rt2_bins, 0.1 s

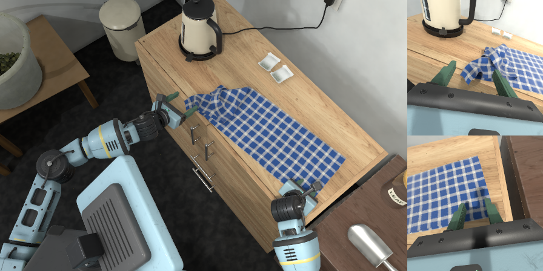R 486 -600 576, 56 -44 -71, -61 -79 0, 42. L 757 -151 584, 76 -50 -41, -55 -84 0, 81. Camera 121 -319 1767, 39 7 -92, 12 -99 -2

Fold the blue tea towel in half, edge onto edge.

0 129 128 125 128 128 128 157 131 122 123 127 124 128 121
